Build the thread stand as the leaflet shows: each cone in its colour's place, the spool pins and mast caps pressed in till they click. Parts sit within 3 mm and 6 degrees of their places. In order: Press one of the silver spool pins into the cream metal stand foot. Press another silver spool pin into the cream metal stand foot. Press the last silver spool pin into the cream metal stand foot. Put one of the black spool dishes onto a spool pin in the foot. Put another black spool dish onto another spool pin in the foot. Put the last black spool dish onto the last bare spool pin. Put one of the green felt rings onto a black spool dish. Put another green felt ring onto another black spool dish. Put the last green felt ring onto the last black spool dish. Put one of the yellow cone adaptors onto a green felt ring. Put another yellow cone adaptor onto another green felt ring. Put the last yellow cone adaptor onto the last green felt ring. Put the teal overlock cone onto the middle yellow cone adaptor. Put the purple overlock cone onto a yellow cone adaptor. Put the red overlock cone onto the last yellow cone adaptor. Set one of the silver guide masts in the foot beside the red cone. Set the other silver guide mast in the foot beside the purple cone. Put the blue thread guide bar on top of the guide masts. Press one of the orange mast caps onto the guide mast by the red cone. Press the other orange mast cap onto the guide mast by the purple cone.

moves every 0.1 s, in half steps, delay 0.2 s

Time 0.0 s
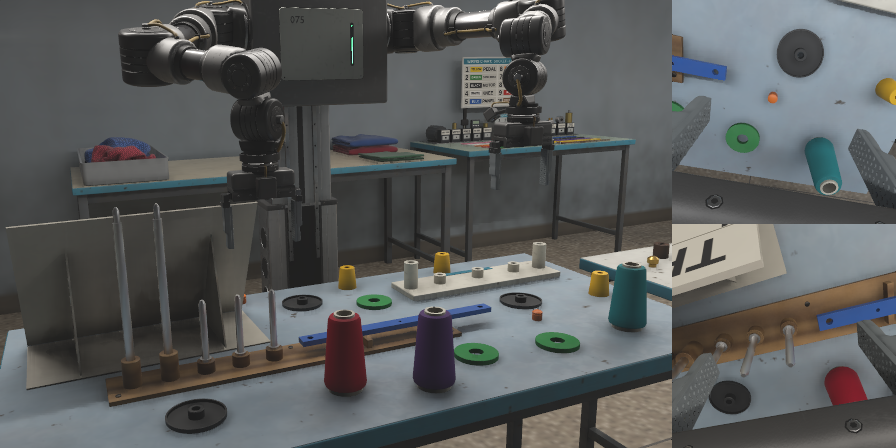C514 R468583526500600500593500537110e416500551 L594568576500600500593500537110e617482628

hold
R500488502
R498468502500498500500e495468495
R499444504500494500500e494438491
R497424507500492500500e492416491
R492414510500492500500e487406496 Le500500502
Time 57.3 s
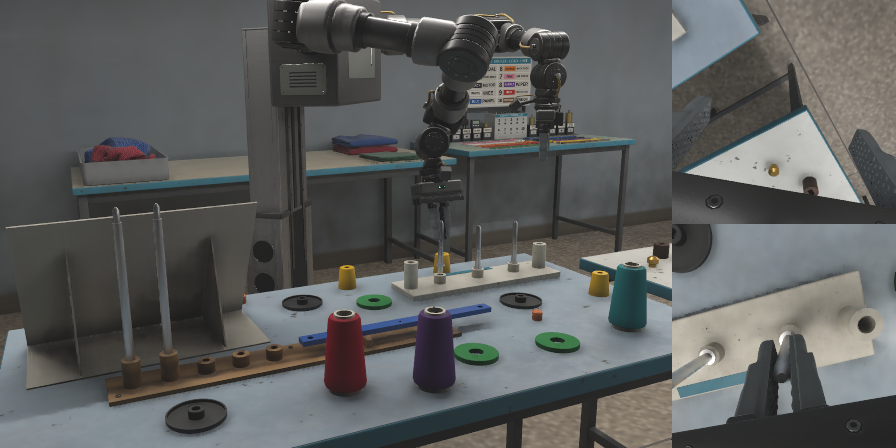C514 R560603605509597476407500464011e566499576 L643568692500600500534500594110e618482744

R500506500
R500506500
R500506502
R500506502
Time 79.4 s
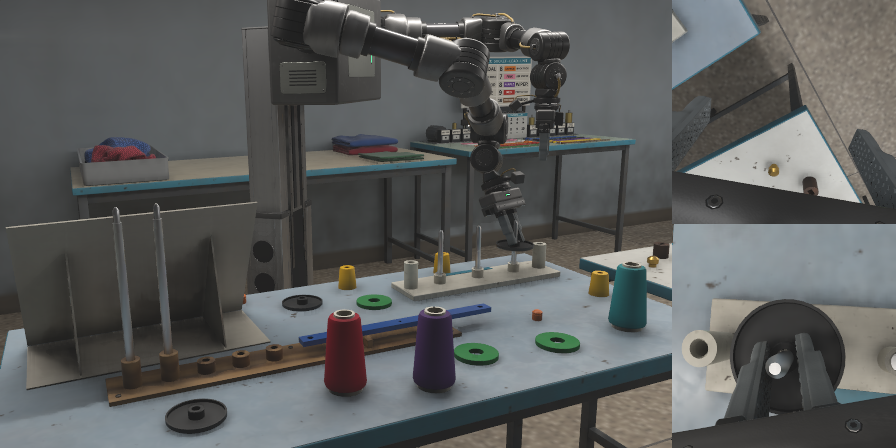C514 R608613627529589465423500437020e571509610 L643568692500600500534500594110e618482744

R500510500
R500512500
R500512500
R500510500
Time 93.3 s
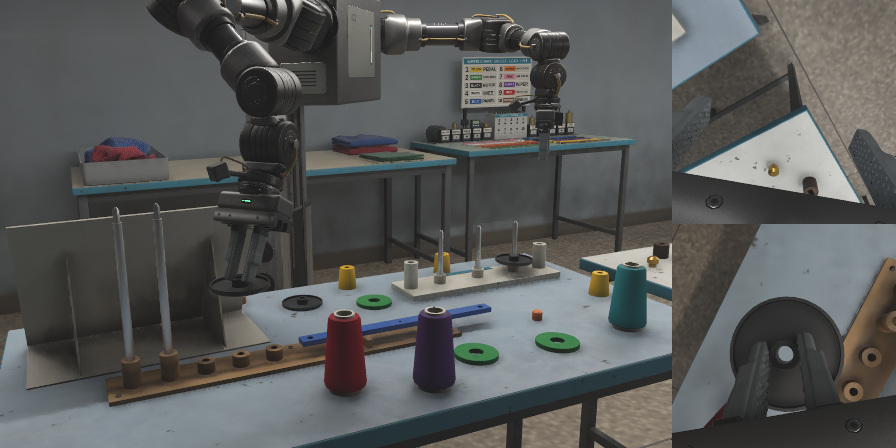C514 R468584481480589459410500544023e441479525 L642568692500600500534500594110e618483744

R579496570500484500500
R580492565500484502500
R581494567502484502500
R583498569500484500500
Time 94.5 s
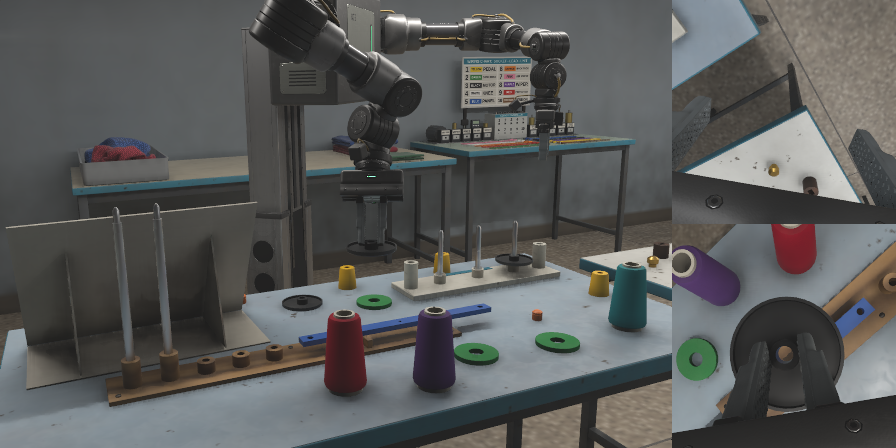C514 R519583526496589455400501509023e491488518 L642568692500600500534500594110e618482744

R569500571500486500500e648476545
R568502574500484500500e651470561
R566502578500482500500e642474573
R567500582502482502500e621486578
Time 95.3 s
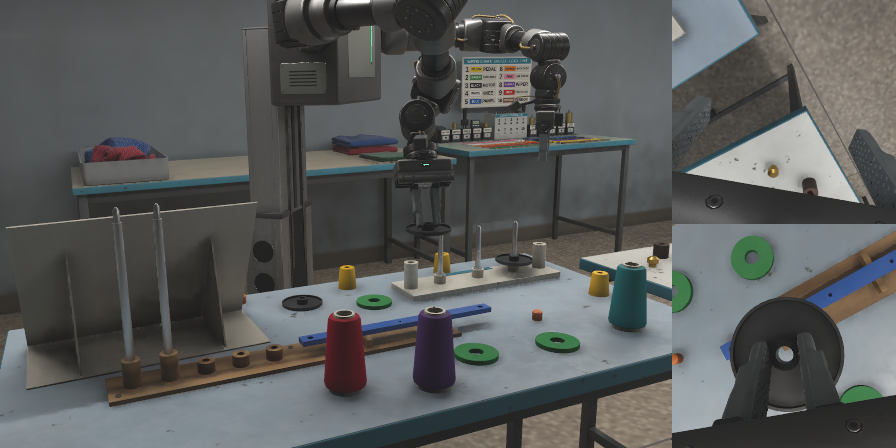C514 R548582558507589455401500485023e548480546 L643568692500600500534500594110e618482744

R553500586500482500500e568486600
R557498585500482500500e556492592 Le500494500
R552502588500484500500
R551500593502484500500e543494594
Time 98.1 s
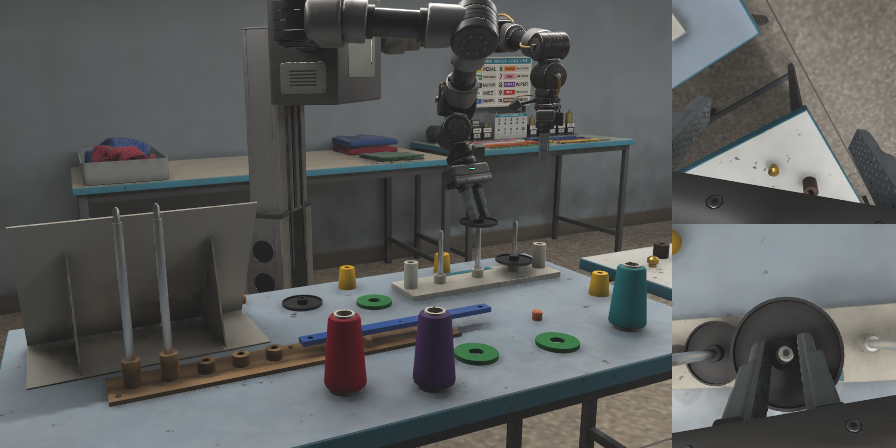C514 R583595616523589461415500448023e574488603 L643568692500600500534500594110e618482744

R500510500
R500510500
R500512500
R500512500
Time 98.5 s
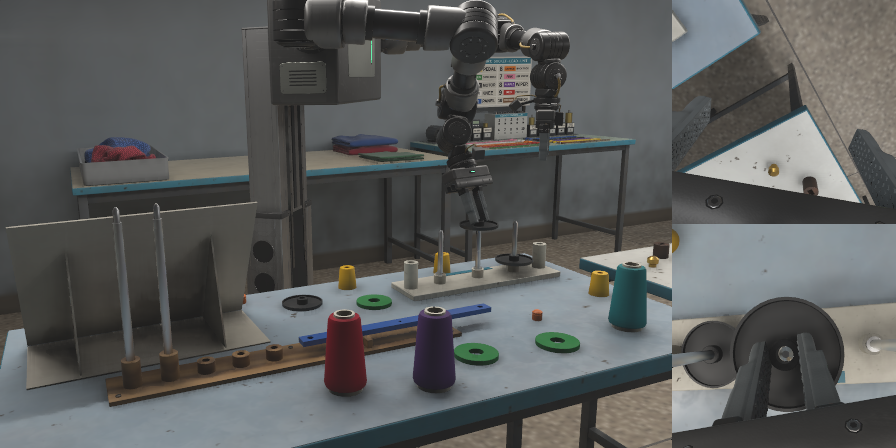C514 R583597616523589461415500448023e574490603 L643568692500600500534500594110e618482744

R500510500
R500510500
R498512500
R498512500
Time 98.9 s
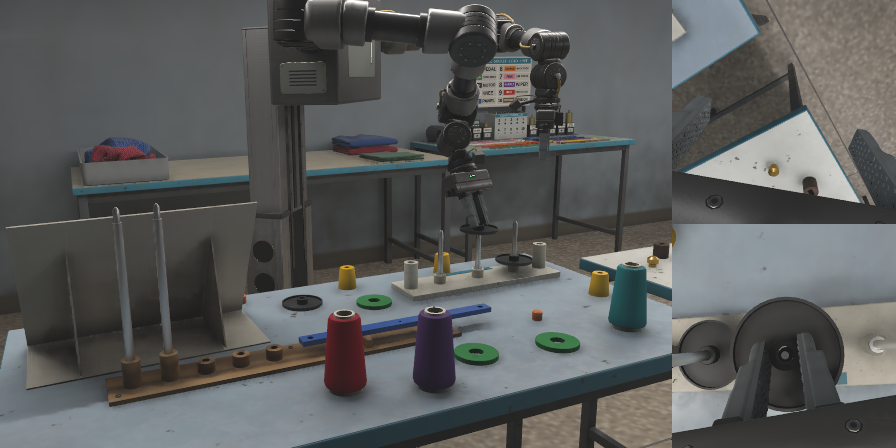C514 R584599616523589461415500448023e574492603 L643568692500600500534500594110e618482744

R500510500
R500510500
R500510500
R500510500
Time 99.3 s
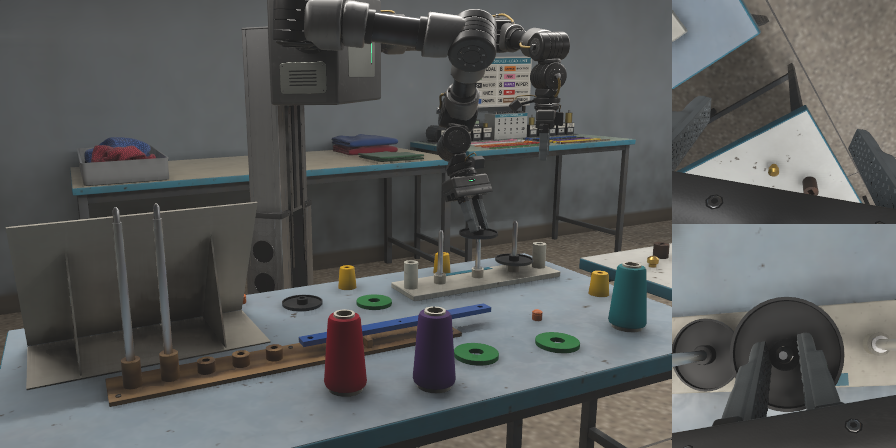C514 R583602616523589461415500448023e574494604 L643568692500600500534500594110e618482744

R500510500
R500512500
R500512500
R500510500
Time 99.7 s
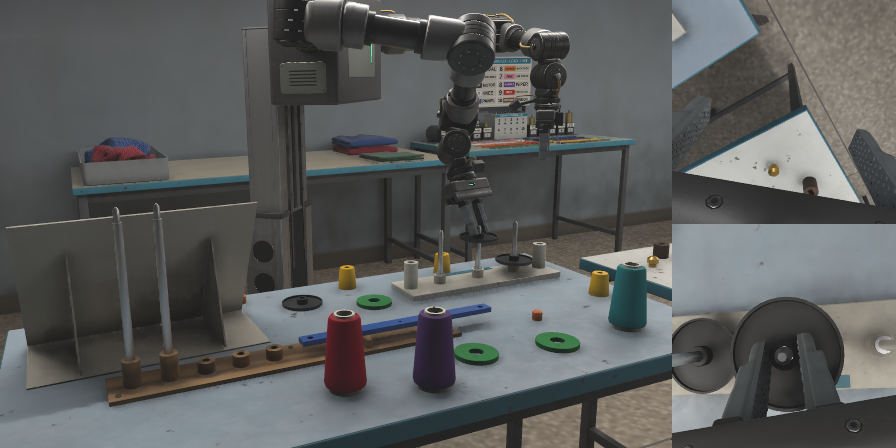C514 R584604616523589461415500448023e573496604 L643568692500600500534500594110e618482744

R500510500
R498510500
R498512500
R500512500
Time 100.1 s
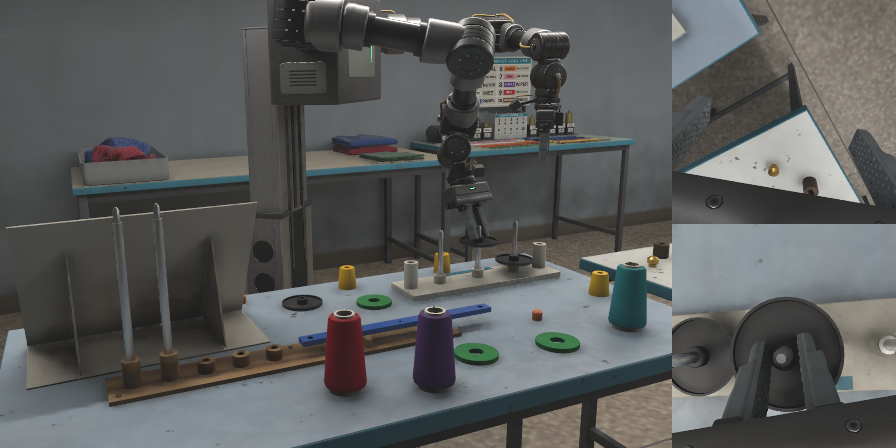C514 R584606616523589461415500448023e573498604 L643568692500600500534500594110e618482744

R500510500
R500510500
R500510500
R500510500
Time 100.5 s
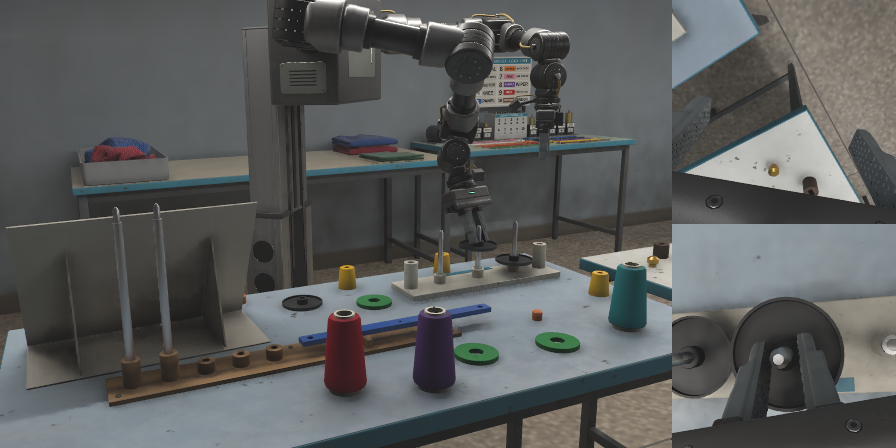C514 R584609616523589461415500448023e572501604 L643568692500600500534500594110e618482744

R500512500
R500512500
R500510500
R500510500
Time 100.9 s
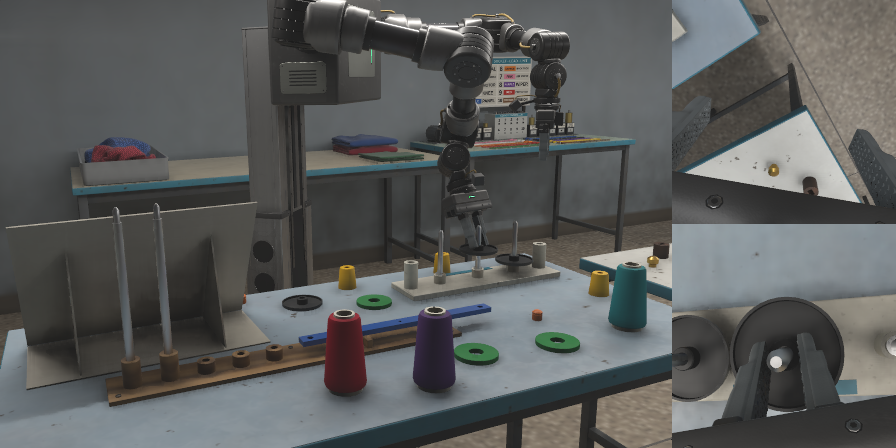C514 R584611616523589461415500448023e572503604 L643568692500600500534500594110e618482744

R500510500
R498512500
R498512500
R500510500
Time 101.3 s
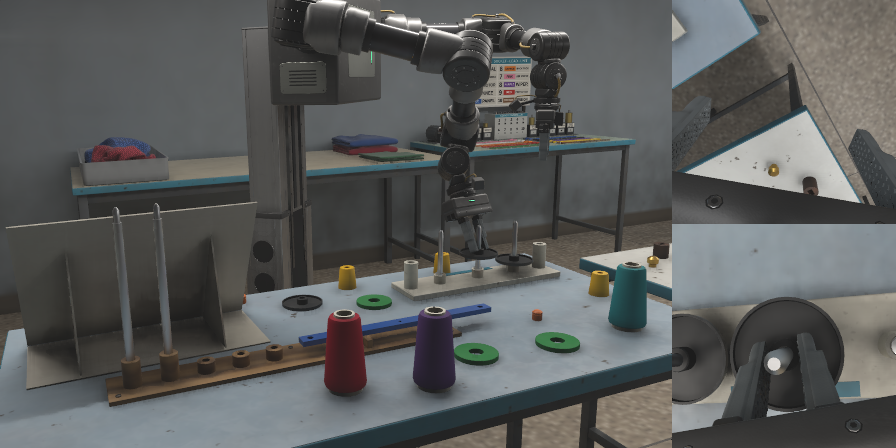C514 R584614616523589461415500448023e572505605 L643568692500600500534500594110e618482744

R500510500
R500510500
R500512500
R500512500
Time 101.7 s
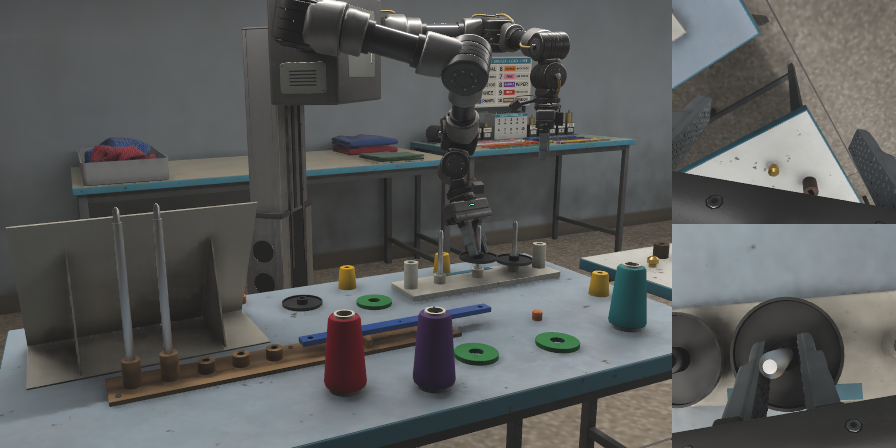C514 R584616616523589461415500448023e571507605 L643568692500600500534500594110e618482744

R500510500
R500510502
R500510500
R500508500
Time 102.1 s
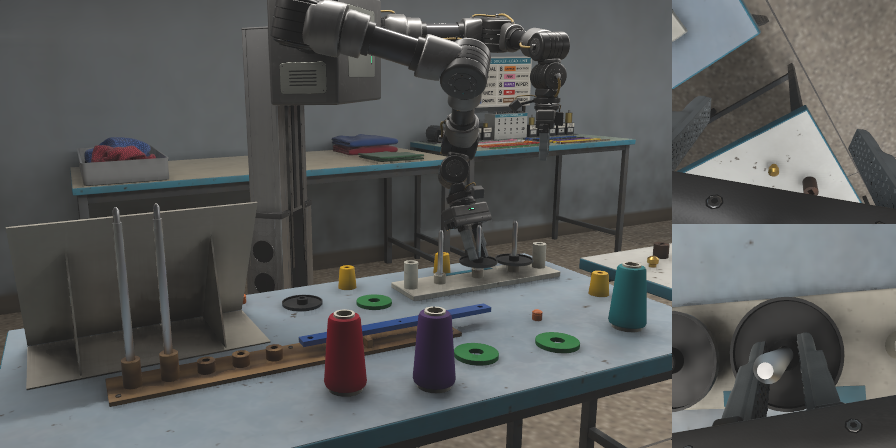C514 R584619616523589461415500448023e570509606 L643568692500600500534500594110e618482744

R500504500
R500504500
R500504500
R500504500
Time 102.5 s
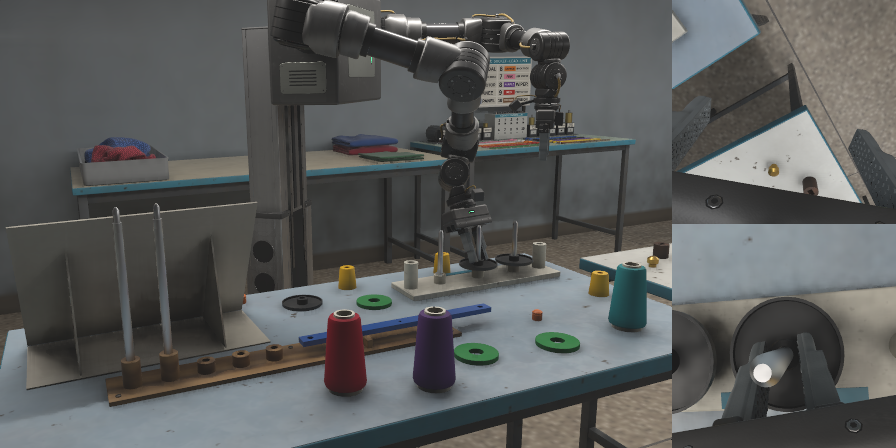C514 R584620616523589461415500448023e570510606 L643568692500600500534500594110e618482744

R500504500
R500506500
R500508500
R500500500
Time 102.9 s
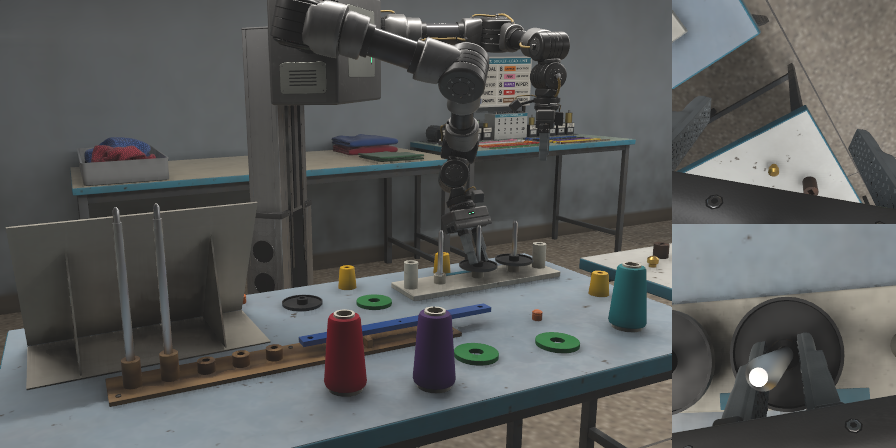C514 R584621616524589461415500448023e570511606 L642568692500600500534500594110e618482744

hold
hold
hold
hold
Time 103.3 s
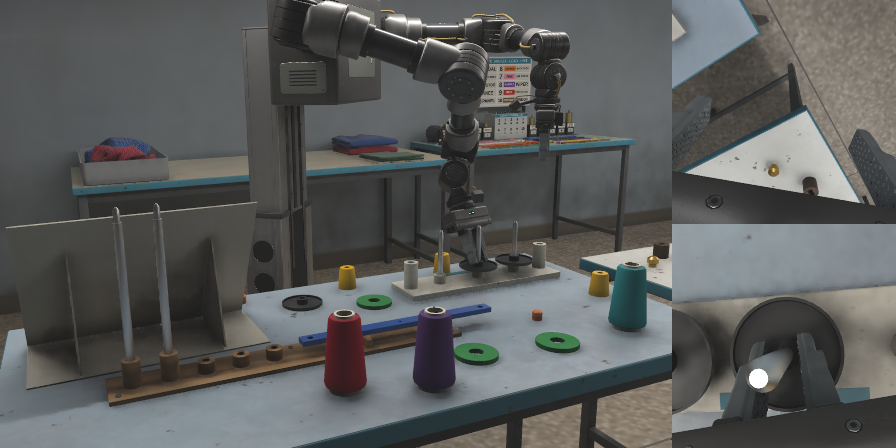C514 R584621617523589461415500448023e570510606 L643568692500600500534500594110e618482744

R500500500500500500523
hold
hold
hold
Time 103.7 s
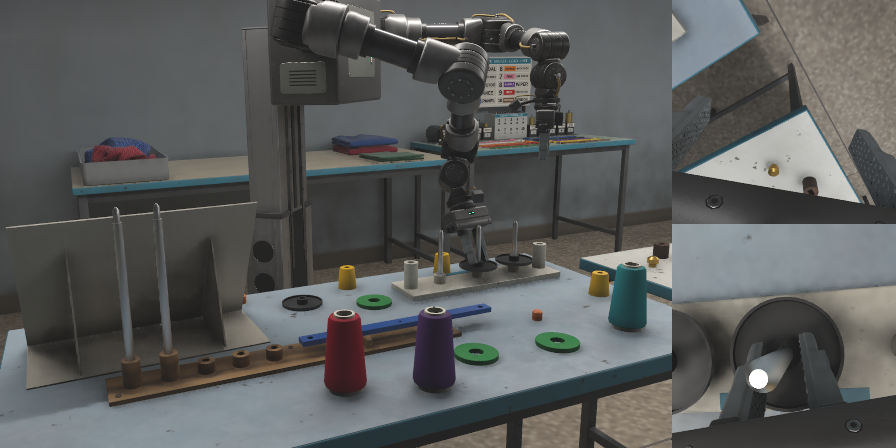C514 R584621616523589461415500448045e570511606 L643568692500600500534500594110e618482744

hold
hold
R500480498e502492486
R500458498e503482473
R499434496
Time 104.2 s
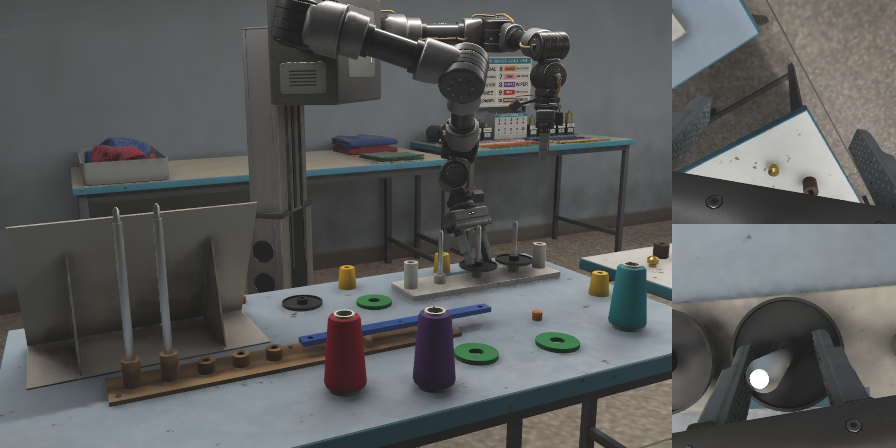C514 R584619617523589461415500448046e570510605 L643568692500600500534500594110e618482744

R499418496
R502408498e517420493
R498408502e514418502
R491416497500504500500e510420500
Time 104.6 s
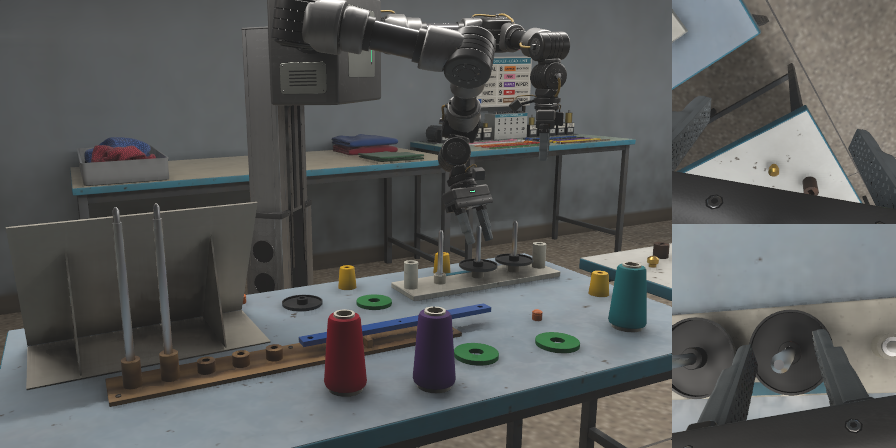C514 R584603616524589462415500448046e573498600 L643568692500600500534500594110e618482744

R483428485498510500500e506430497
R470454465498520502500e502450486
R454482447500528502500e498466478
R446500434500534500500e497484468
